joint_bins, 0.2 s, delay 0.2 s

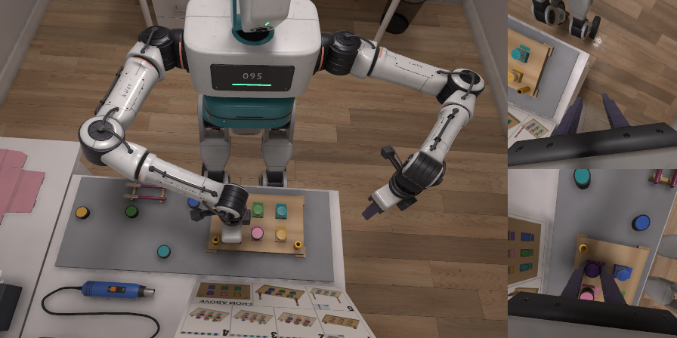R joints 97 18 -105 92 96 -77 163, 458 -48 53, 0 0 -100, -100 1 0, 37. L joints 93 70 -86 109 93 -96 -111, 418 350 130, 0 0 -100, -50 87 0, 49. Torso joints 301. Base. Camera 706 -35 989, -43 5 -90, 2 100 5

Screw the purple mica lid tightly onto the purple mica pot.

128 128 128 128 128 128 128 97 128 128 128 128 128 128 128 97 128 128 128 128
